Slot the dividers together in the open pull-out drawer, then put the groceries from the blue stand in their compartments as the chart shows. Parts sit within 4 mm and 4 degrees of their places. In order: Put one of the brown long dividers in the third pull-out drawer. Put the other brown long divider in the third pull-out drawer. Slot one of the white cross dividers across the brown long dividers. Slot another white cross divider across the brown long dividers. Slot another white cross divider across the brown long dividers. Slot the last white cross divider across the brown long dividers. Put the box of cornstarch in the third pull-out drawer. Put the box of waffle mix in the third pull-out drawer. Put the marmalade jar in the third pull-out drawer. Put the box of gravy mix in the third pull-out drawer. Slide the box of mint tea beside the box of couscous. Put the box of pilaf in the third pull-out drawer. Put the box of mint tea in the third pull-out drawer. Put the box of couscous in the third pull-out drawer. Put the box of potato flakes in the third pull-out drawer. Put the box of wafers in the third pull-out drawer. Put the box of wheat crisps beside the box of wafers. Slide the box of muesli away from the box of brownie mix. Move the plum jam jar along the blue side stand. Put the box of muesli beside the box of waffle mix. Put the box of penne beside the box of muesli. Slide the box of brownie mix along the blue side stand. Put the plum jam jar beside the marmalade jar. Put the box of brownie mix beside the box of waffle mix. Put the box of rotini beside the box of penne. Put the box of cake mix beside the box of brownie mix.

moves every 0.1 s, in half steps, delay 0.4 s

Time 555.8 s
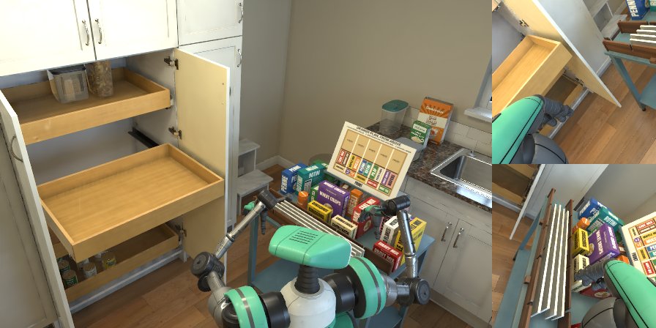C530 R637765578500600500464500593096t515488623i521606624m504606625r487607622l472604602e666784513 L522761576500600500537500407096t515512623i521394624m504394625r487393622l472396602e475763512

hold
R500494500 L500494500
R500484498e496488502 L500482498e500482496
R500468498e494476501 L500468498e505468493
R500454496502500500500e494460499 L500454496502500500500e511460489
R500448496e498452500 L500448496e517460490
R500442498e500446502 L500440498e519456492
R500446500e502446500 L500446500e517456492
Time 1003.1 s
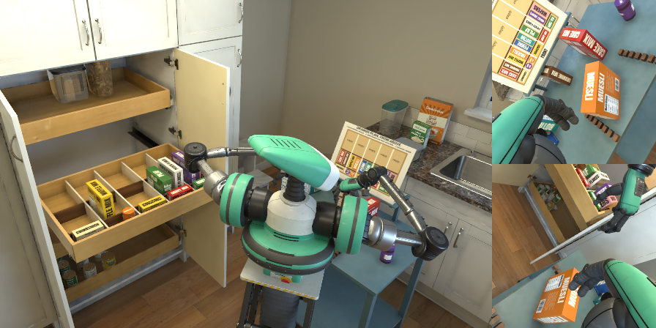C530 R617754607509598518411500546062t515509624i523585626m506585626r490540566l479539559e671733520 L552754639481597515408487464069t515495624i523411626m506411625r490460566l479460559e454703608

L566498524502464500500
L566498524502464500500
L566500524502464498500e586484518
L565500526500464498500e589484512
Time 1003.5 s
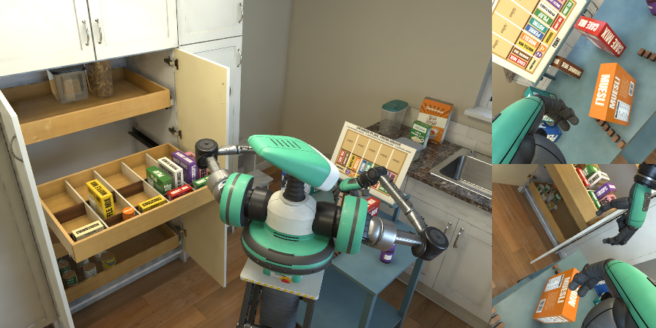C530 R617754608509598518411500546062t515509624i523585626m506585626r490540566l479539559e671733520 L563754643478597510417487446067t515494624i523412626m506412625r490460566l479460559e465701614

L565498526502464500500e592494509
L566500524502464500500e594504505
L566502524502464498500e591502499
L562526523500466500500e587514494
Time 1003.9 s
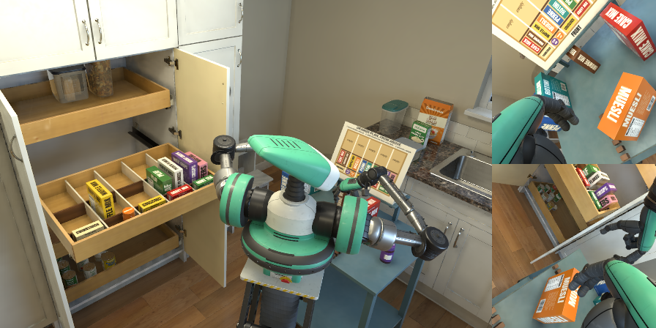C530 R617754607509598518411500546062t515509624i523585626m506585626r490540566l479539559e671733520 L576754647476597505434488426067t515494624i523412626m506412625r490460566l479460559e483699619

L556548521502468500500e586522490
L539576515502478500500
L519598508502488500500
L505600505
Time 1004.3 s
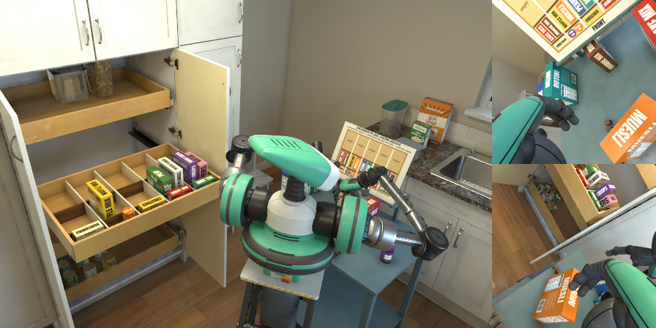C530 R617754607509598518411500546062t515509624i523585626m506585626r490540566l479539559e671733520 L590755652476597499455488412067t515494624i523412626m506412625r490460566l479460559e502699620

L500598502
L498580500e504538498
L498558498e504520496
L500530498e502510498
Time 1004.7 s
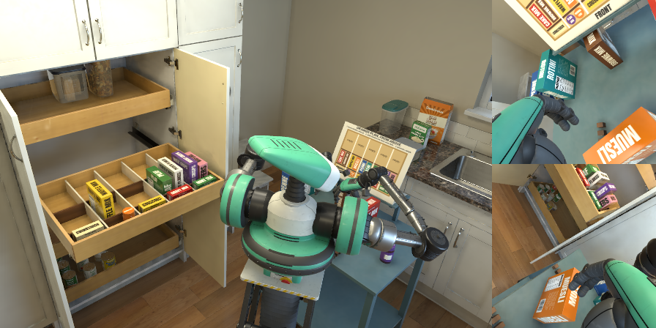C530 R617754607509598518411500546062t515509624i523585626m506585626r490540566l479539559e671734521 L597771654476597496468488406067t515494624i523412626m506412625r490460566l479460559e516706619

L500510498
hold
hold
hold
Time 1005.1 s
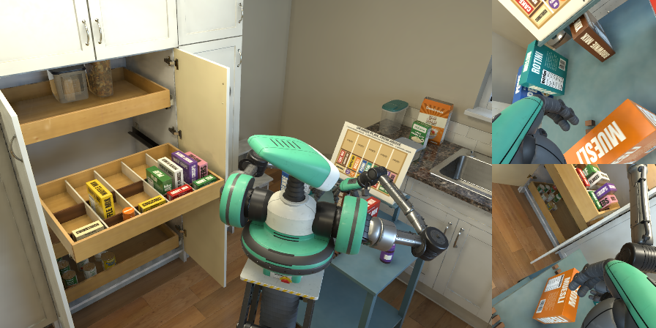C530 R617753608509598518411500546062t515509624i523585626m506585626r490540566l479539559e671733520 L597785655476597496468488406067t515494624i523412626m506412625r490460566l479460559e518714618

L500500500
L502510500
L504526500
L504538500500502500500
L502540502
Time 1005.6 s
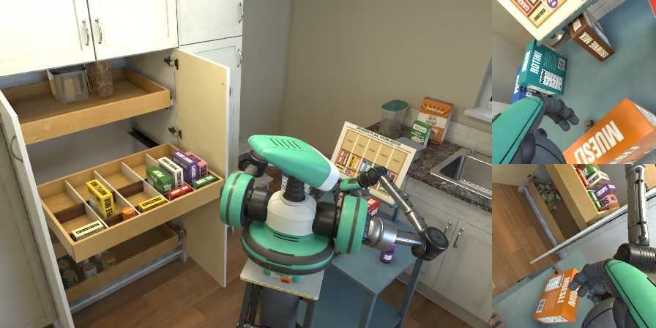C530 R617754607509598518411500546062t515509624i523585626m506585626r490540566l479539559e671733520 L597786654476597496468488406067t515494624i523412626m506412625r490460566l479460559e518714618

L502538502
L500534500
L500524498
L500512500
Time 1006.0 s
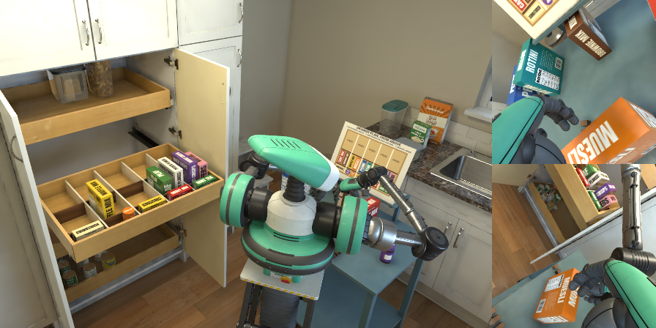C530 R617754607509598518411500546062t515509624i523585626m506585626r490540566l479539559e671733520 L598792655476597496467488406067t515494624i523412626m506412625r490460566l479460559e519718617

L500502500
hold
hold
hold
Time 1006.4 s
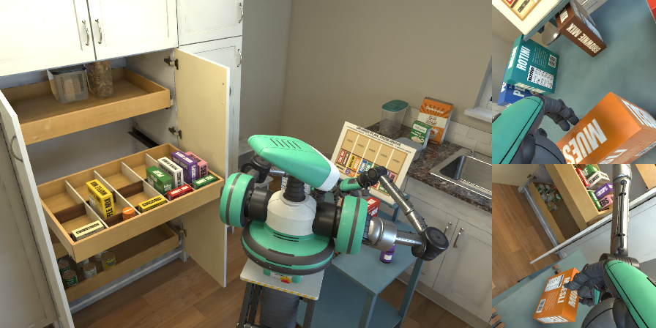C530 R617754607509598518411500546062t515509624i523585626m506585626r490540566l479539559e671733520 L598798655476597496467488406067t515494624i523412626m506412625r490460566l479460559e520721617

hold
L498498500
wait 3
Re496510504
Re487532509
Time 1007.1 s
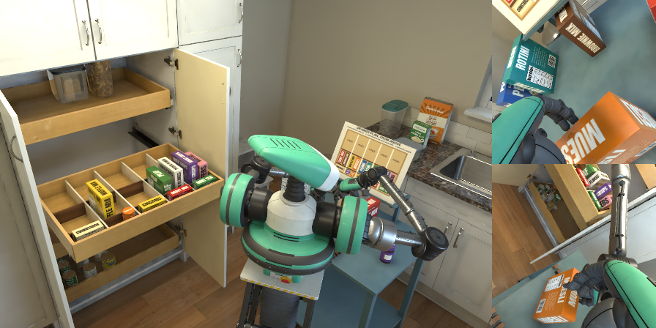C530 R617754607509598518411500546062t515509624i523585626m506585626r490540566l479539559e671733520 L598798655476597496467488406067t515494624i523412626m506412625r490460566l479460559e520721617

Re478552516
Re471562521
Re465566524
R500500500e459566527
Re461556524
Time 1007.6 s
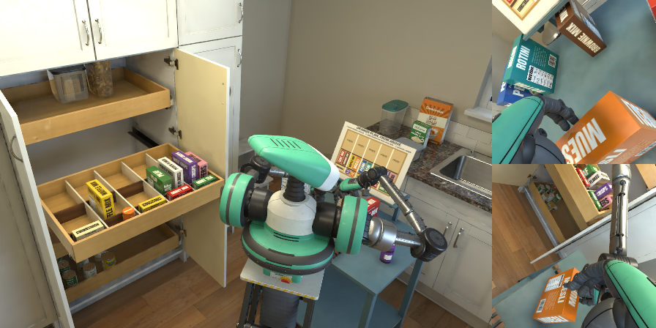C530 R617754607509598518411500546062t515509624i523585626m506585626r490540566l479539559e670736521 L598798655476597496467488406067t515494624i523412626m506412625r490460566l479460559e520721617

hold
hold
hold
Lt500494500i500504500m500505500
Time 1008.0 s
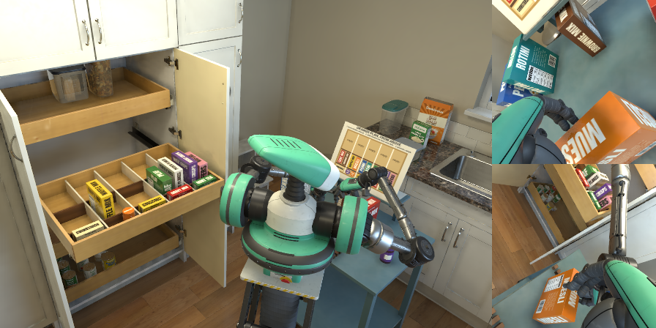C530 R617754608509598518411499546062t515509624i523585626m506585626r490540566l479539559e663749526 L598798655476597496467488406067t515494624i523412626m506412625r490460566l479460559e520721617

hold
Lt500495500i500504500m500505500
Lt500495500i500505500m500505500
Lt500496500m500505500
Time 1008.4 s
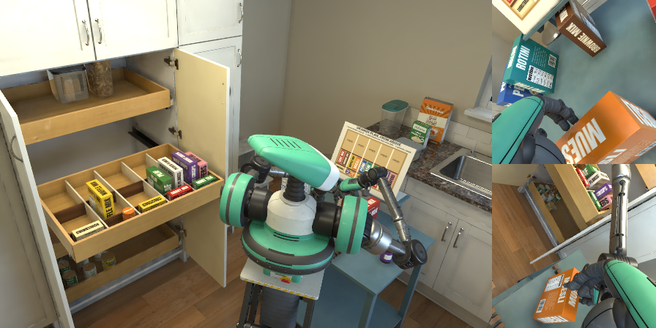C530 R617754607509598518411500546062t515509624i523585626m506585626r490540566l479539559e660753527 L598798655476597496467488406065t515493624i523413626m506413625r490460566l479460559e520721617

Lt500496500i500505500m500505500
Lt500501500i500501500m501500500
Lt501486498i500507499m500507498r500500499l500500499
Lt502469493i499514498m500514496r500500497l500500497
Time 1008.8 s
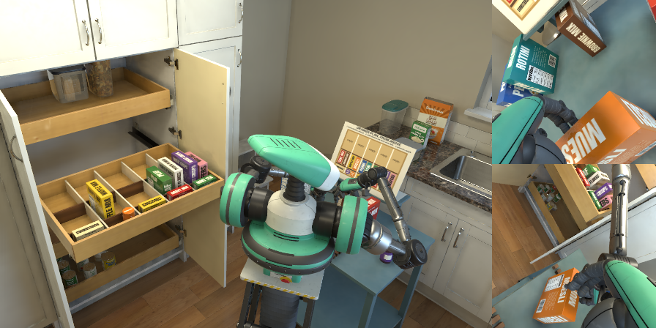C530 R617754608509598518411500546062t515509624i523585626m506585626r490540566l479539559e660753527 L598798655476597496467488406054t515487624i523418626m506419625r490460566l479460559e520721617

Lt504456486i498522496m499521493
Lr500500497l501500497
Lt504457486i498524495m499523493r500500497
Ll501499498
Lt504457485r500500497l500500498
hold
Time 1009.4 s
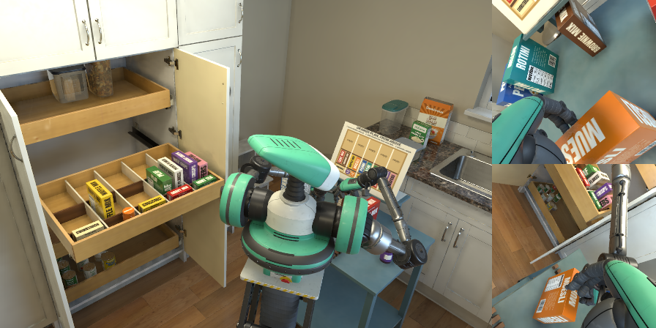C530 R617754608509598518411500546062t515509624i523585626m506585626r490540566l479539559e660753527 L598798655476597496467488406048t515484624i523421625m506421625r490460563l479460557e520721617

Lr500499497l500500498
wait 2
R502500498498504502500 L498490500r500499498l500499499
R507500495496514504500 L500468500
R511500489491522505500 L494442499500504500500e483466510
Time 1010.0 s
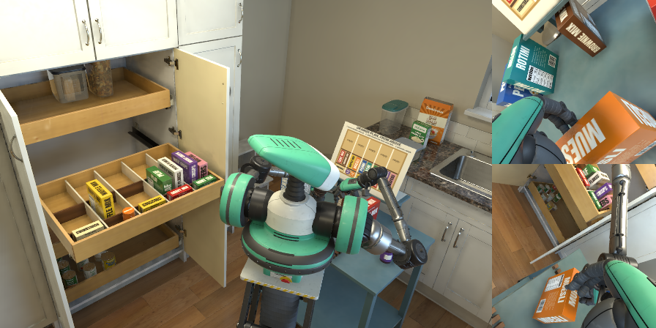C530 R617754608509598518411500546062t515509624i523585626m506585626r490540566l479539559e660753527 L598798655476597496467488406047t515484624i523422625m506422625r490459558l479460553e520721617

R514498486489530507500 L484426496500512498500r499499499l500499499e464454516
R516498484489534507500 L467426492500520500500e442454517
R516498486489536507500 L453436488500530500500e426456515
R516498486487536507500e502498482 L443450487500536500500
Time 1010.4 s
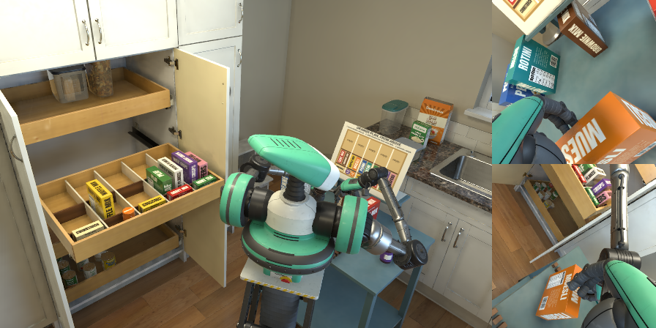C530 R618754607509598515414500551062t515509624i523585626m506585626r490540566l479539559e660753527 L597794655476597496467488406047t515484624i523422625m506422625r490458557l478459552e519720617

R516500486487534509500 L441458487498540500500
R516502486487534509500 L441460487498540500500
R520498486487536507500 L443456487500540500500
R518500484487536507500 L441458485500540502500
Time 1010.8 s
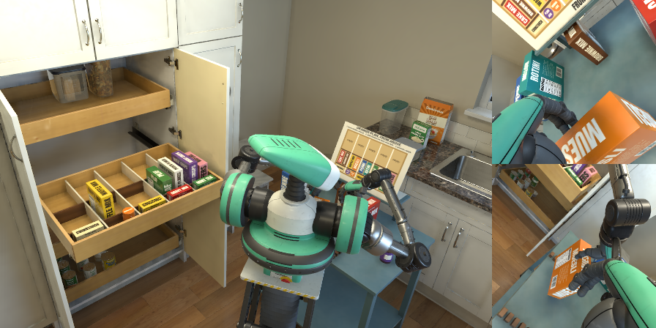C530 R621754604506600506429500570062t515509624i523585626m506585626r490540566l479539559e662752522 L590781653476597501452489413047t515484624i523422625m506422625r490457556l478458551e509711620

R518500484487536509500 L441456485498540502500
R518500484487534509500 L441456487498540500500e420482479
R518500486487534507500 L441458487498538500500e418482474
R516500486489530507500 L441458487500538500500e423486471
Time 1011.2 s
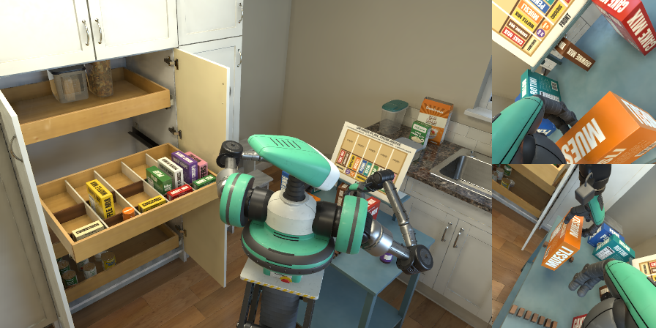C530 R625754601500600496448504585062t515509624i523585626m506585626r490540566l479539559e662752519 L578773651477597508429489430047t515484624i523422625m506422625r490457556l478458551e490706621

R513498489491524505500 L441458487500540500500
R509500491494516503500 L441456487498540500500
L441456489498540500500
L441458489500538500500
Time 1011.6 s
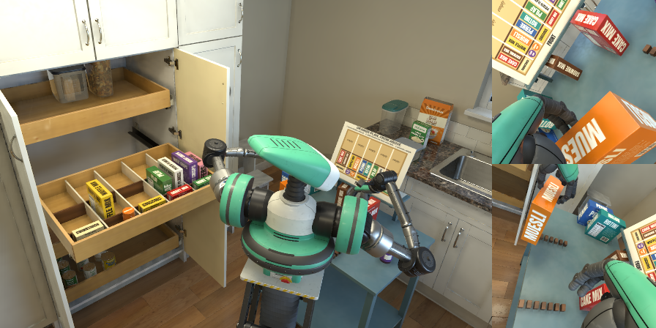C530 R628754597492599487470510595062t515509624i523585626m506585626r490540566l479539559e663751516 L566765649480597513413488452047t515484624i523422625m506422625r490457556l478458551e473703617

L441460487500538502500
L441458489498540502500
L441458489498540502500
L441458489498538500500
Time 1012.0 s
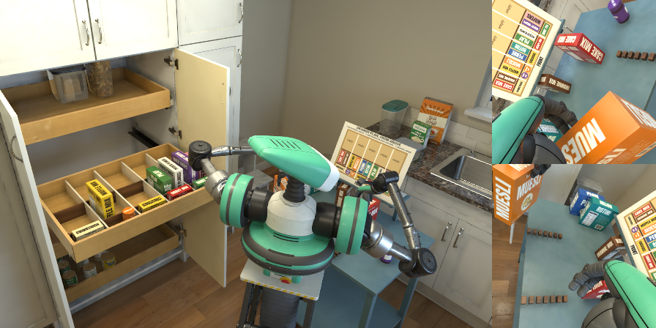C530 R630754596489598485479512597062t515509624i523585626m506585626r490540566l479539559e663751515 L554757647485597518403489479047t515484624i523422625m506422625r490457556l478458551e459702611

L441460487498538500500e469496470
L447462490498534500500
L457468493500528502500
L472480495500518502500
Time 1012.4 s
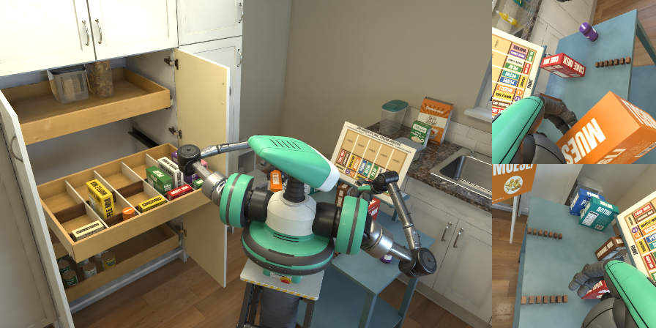C530 R630754596489598485479513597062t515509624i523585626m506585626r490540566l479539559e663751515 L542749645490597522401488506047t515484624i523422625m506422625r490457556l478458551e448704604

L488490499
L498496500498502500500
hold
hold
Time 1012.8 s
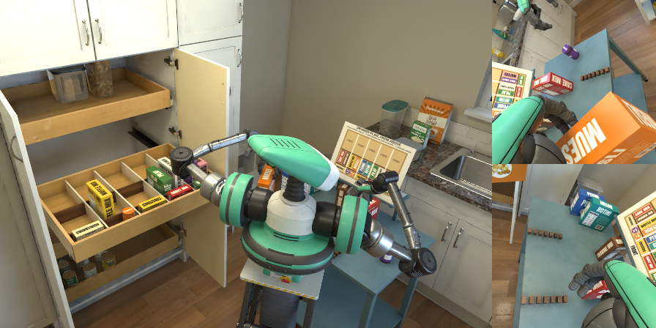C530 R629754596489598485479512597062t515509624i523585626m506585626r490540566l479539559e663751514 L532743643495597524405488529047t515484624i523422625m506422625r490457556l478458551e443703598

B501501502
B504502509
B509505520
B514507531
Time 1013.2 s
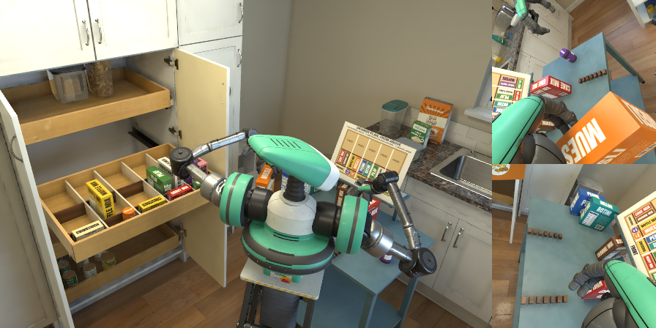C530 R630754596489598485479513597062t515509624i523585626m506585626r490540566l479539559e663751514 L532742643495597523405488530047t515484624i523422625m506422625r490457556l478458551e442704598

B519511541
B523513551
B527516561
B529518569
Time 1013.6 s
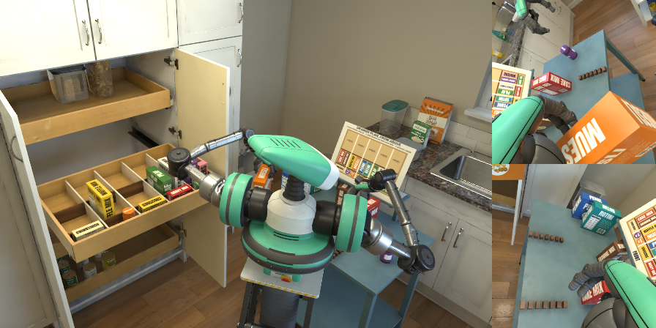C530 R627754601489598485475512596062t515509624i523585626m506585626r490540566l479539559e663751519 L527742644494597523404488527047t515484624i523422625m506422625r490457556l478458551e440704597

R498498500 B532520575
B534521579
B536522582
B537523584
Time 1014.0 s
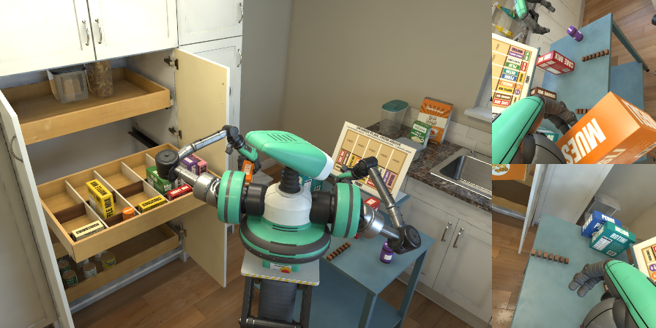C530 R612754624492598483461512591062t515509624i523585626m506585626r490540566l479539559e661751546 L507742651491597522401488512047t515484624i523422625m506422625r490457556l478458551e429704591

B537523584
B536523583
B534522579
B532520574
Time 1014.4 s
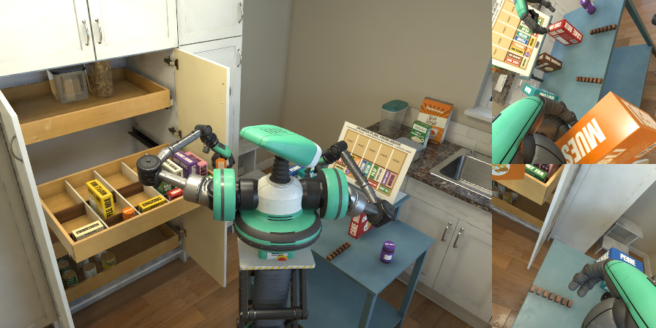C530 R579754655496598481439513578062t515509624i523585626m506585626r490540566l479539559e645751596 L471742655486597519402488486047t515484624i523422625m506422625r490457556l478458551e410704575

B530517567
B527515560
B523513551
B518511541
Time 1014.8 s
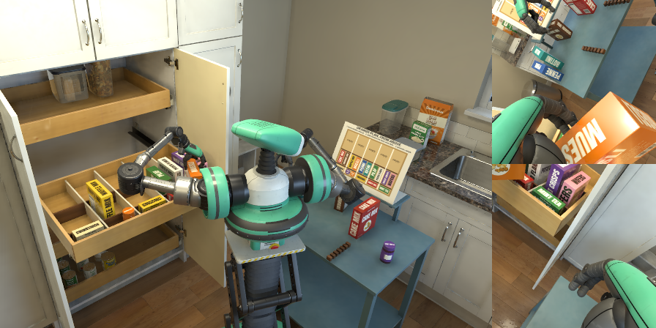C530 R549754673500598481424513564062t515509624i523585626m506585626r490540566l479539559e628751625 L442743652482597515406488467047t515484624i523422625m506422625r490457556l478458551e400704563

B513508530
B508505519
hold
hold
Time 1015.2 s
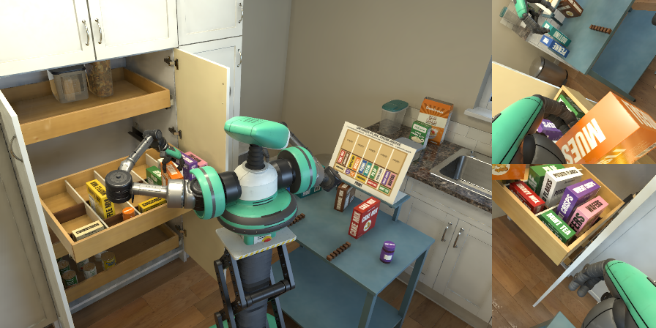C530 R522754684504598481415513551062t515509624i523585626m506585626r490540566l479539559e606751650 L420743645480597512413488452047t515484624i523422625m506422625r490457556l478458551e393704549

hold
hold
hold
hold
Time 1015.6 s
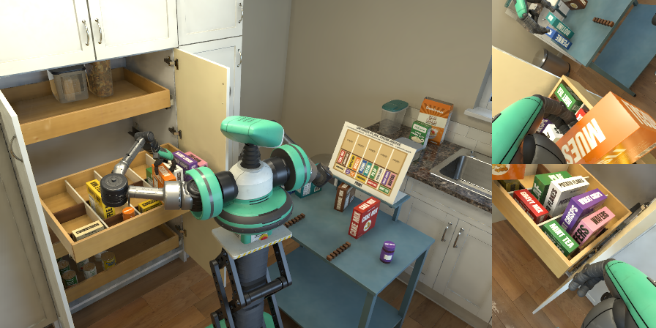C530 R514754685505598482413513547062t515509624i523585626m506585626r490540566l479539559e598751657 L414743641480597511415488448047t515484624i523422625m506422625r490457556l478458551e391704544

hold
hold
R506500503t500499500m500501500
R522508521500502500500
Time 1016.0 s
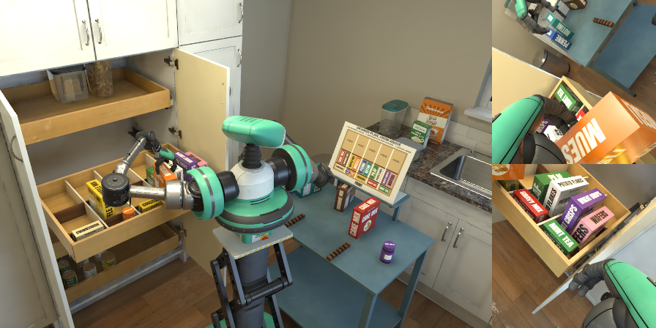C530 R514754685504598482413512547062t515509624i523585626m506585626r490540566l479539559e598751657 L415742642479597511415488448047t515484624i523422625m506422625r490457556l478458551e391704544

R540516541500506500500
R558522559500508500500
R568526570500510500500
R576530577500510500500
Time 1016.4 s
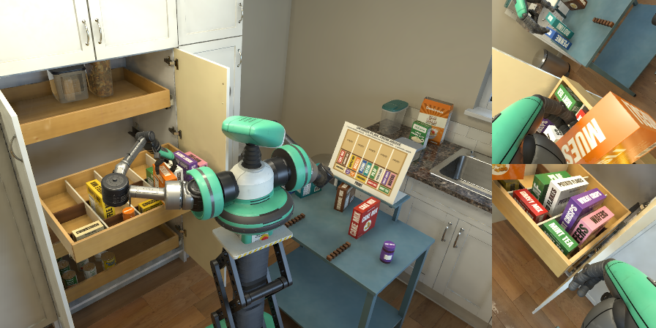C530 R516754687504598482413512548062t515508624i523585626m506585626r490540566l479539559e599751656 L415742642479597511415488448047t515484624i523422625m506422625r490457556l478458551e391704544

R576530577500510500500
R576528577500510500500 Lt503456485m500521494r500499500
R574528577500512500500
R573530579502512500500
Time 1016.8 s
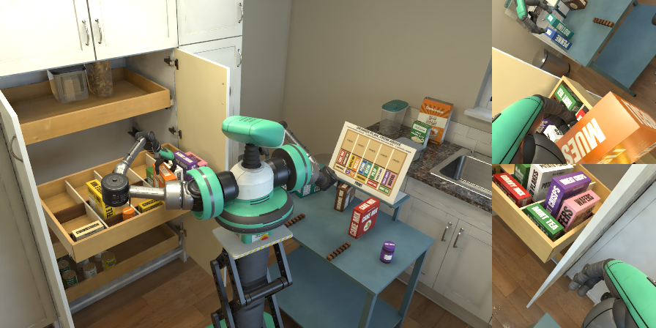C530 R527759698503598481416512553063t515508624i523585626m506586626r490540566l479539559e603751652 L415742642479597511415488448047t515484624i523422625m506422625r490457556l478458551e391704544

R573530579502510500500
R575528579502510500500
R576528577500510498500
R574530577500512498500
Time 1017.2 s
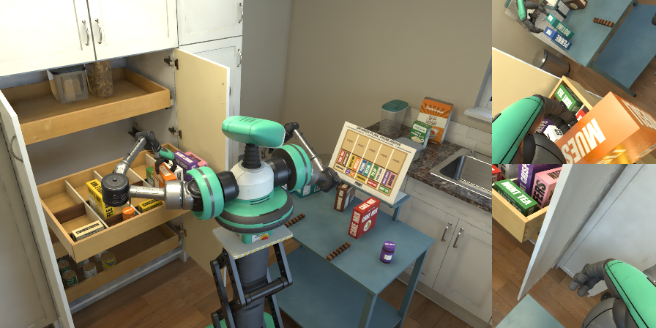C530 R543765714501598480420512559063t515508624i523585626m506586626r490540566l479539559e605752649 L415742642479597511415488448047t515484624i524422625m506422625r490457556l478458551e391704544

R573530579502512500500
R573528579502510500500
R571528579502510500500
R570532577502510500500
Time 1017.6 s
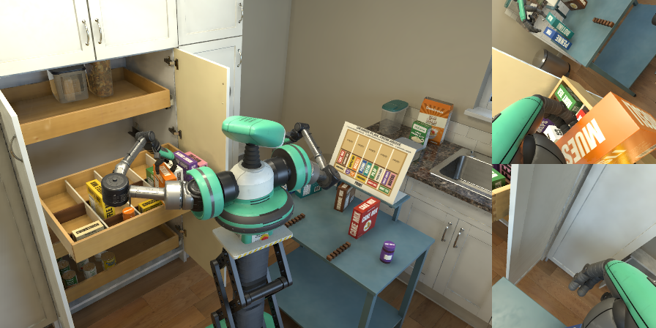C530 R558772730500598480425513564063t515508624i523585626m506586626r490540566l479539559e605749652 L415742642479597511415488448047t514484624i524422625m506422625r490457556l478458551e391704544

R562538570502510500500
R541544547
R519544524502504498500
R505530509
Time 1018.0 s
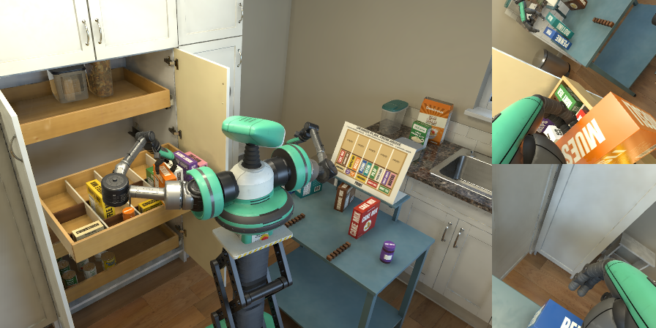C530 R574778746498598481430512570063t515508624i523585626m506586626r490540566l479539559e602745658 L415742642479597511415488448047t514484624i524422625m506422625r490457556l478458551e391704544

hold
hold
Lt505457484m499522493
R502502500
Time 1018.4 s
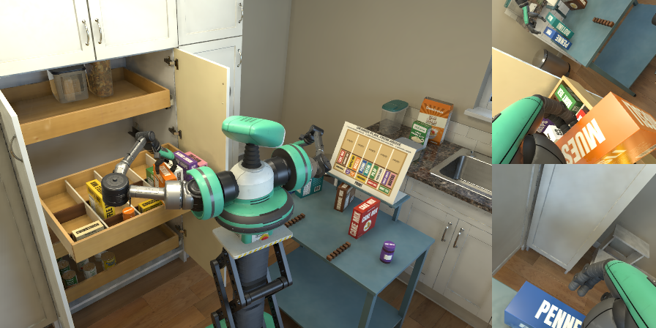C530 R581787754497598481433512573063t515508624i523585626m506586626r490540566l479539559e595742665 L415742642479597511415488448047t514484624i524422625m506422625r490457556l478458551e391704544

R504522502500502498500
R504542504502502496500
R502552502502502498500
R502550502
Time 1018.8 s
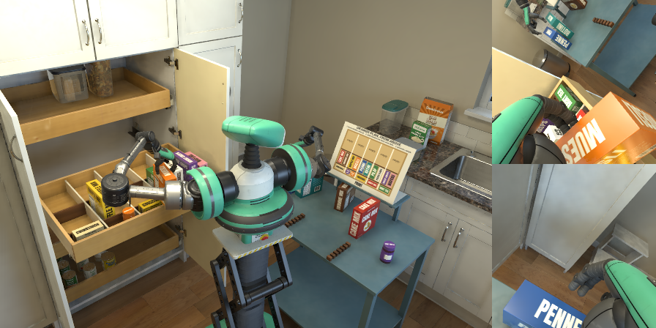C530 R581787754497598481433512573063t515508624i523585626m506586626r490540566l479539559e595742665 L415742642479597511415488448047t515484624i524422625m506422625r490457556l478458551e391704544

R502544500
R500540500
R500526500
R500508500
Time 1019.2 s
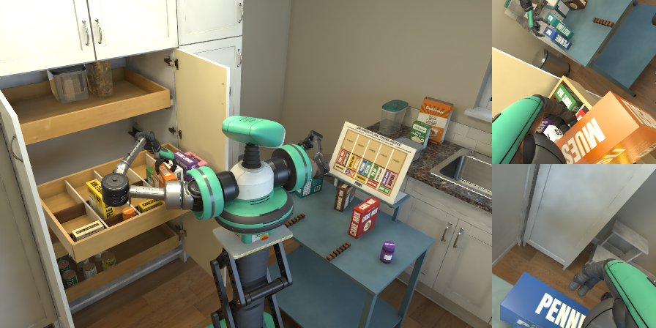C530 R582796755498598482434512574062t515508624i523585626m506586626r490540566l479539559e594744665 L415742642479597511415488448047t515483624i524421625m506422625r490457556l478458551e391704544

hold
hold
Rt500502500i500498500m500497500
Rt500505500i500496500m500495500
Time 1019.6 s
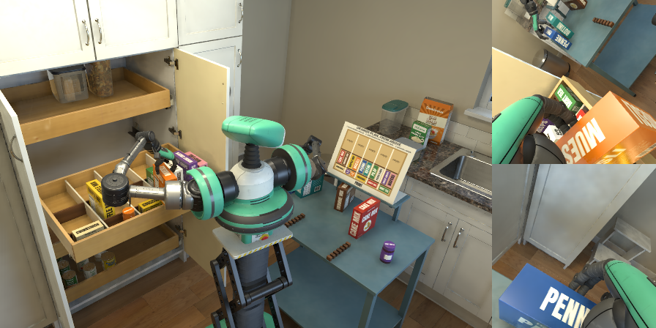C530 R582803755498598482434512574062t515508624i523585626m506586626r490540566l479539559e592745666 L415742642479597511415488448047t515483624i524421625m506422625r490457556l478458551e391704544

Ri500496500m500495500
Rt500504500i500495500m500495500
Rt500499500i500495500m500495500
Ri500495500m500499500
Rt501508500i500497500m500496499
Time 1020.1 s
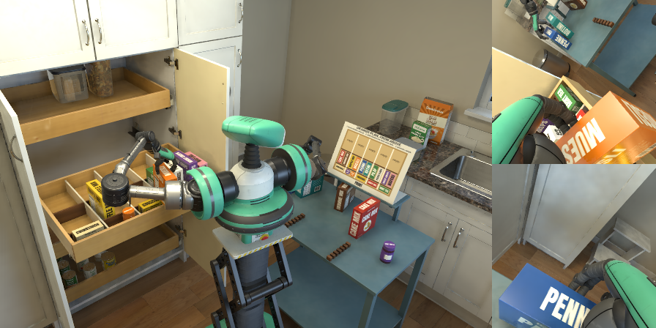C530 R582802755499598483434512574058t515511625i523583626m506583626r490540566l479539559e592745666 L415742642479597511415488448047t515483624i524421625m506422625r490457556l478458551e391704544

Rt502527495i499490498m500489497r500500498l500500498
Rt504541488i499482496m500481494r500500497
Rt504544485i498479495m500479493l501500497
Rt504544485i498476495m499476493r500500497
Rt504543485m499476492r500500497l501501498
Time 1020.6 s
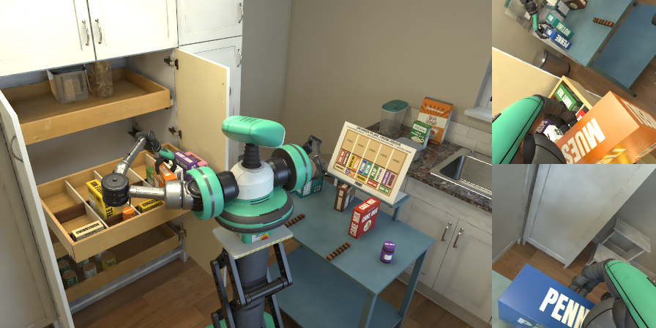C530 R582802755499598483434512574052t515512625i523578626m506579626r490540566l479539559e592745666 L415742642479597511415488448047t515483624i524421625m506422625r490457556l478458551e391704544

Rl501501498
Rr500500497l500500498
Rl500500498
Rr500501497l500500498
